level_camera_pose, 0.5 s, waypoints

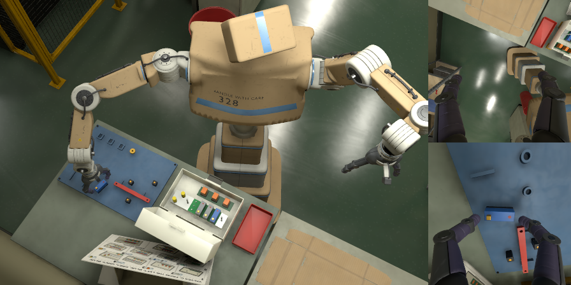R -497 1673 608, 0 100 0, 67 0 74, 66, tips 0 -42 146, 0 41 147. L 446 1201 471, 0 100 0, -100 0 8, 126, tips 0 75 146, 0 -74 147. Base. Camera 1718, -1 90 43, 100 1 0
R376918402500600500567500574066t500500500i500500500 L612800368500600500400500508126t500500500i500500500 B500500500

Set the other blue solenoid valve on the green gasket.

R376923402500600500567500574039t500512499i500485498
